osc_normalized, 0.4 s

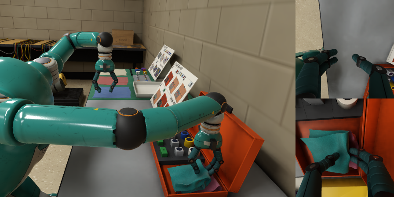R 679 -171 48, 0 0 -100, 100 -1 0, 25, tips 0 -22 145, 12 20 146, -12 20 146. L 346 309 175, -1 0 -100, 100 -1 -1, 36, tips 0 27 146, 12 -26 147, -12 -26 147. Base. Camera 377 -771 518, 16 93 -34, 99 -15 5

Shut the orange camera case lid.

[0.005, -0.001, 0.012, 0.000, 0.000, 0.000, 0.61, 0.000, 0.000, 0.000, 0.000, 0.000, 0.000, 0.000, 0.000, 0.000, 0.000, 0.000, 0.000, 0.000, 0.000, 0.000, 0.43, 0.000, 0.000, 0.000, 0.000, 0.000, 0.000, 0.000, 0.000, 0.000, 0.000, 0.000, 0.000]
